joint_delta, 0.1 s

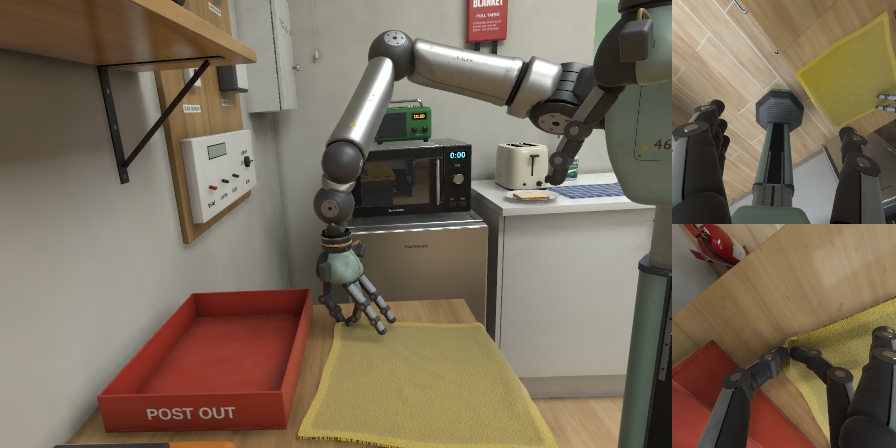R joints -51 127 11 99 -42 15 19, 471 -484 18, 0 0 -100, -31 95 0, 0, tips 0 -4 145, 23 97 134, 0 14 146, -23 97 134. L joints 139 4 -114 92 -69 49 -95, 485 -16 336, 0 0 -100, 0 -100 0, 126, tips 0 76 145, 23 -74 147, 0 -74 147, -23 -74 147. Torso joints 773. Camera 970 87 414, -64 -73 -26, -74 67 -7

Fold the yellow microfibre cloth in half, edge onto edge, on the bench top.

R497501500499501498501500t500529480i500493505m500456470r500493505 L500499500499500501500500
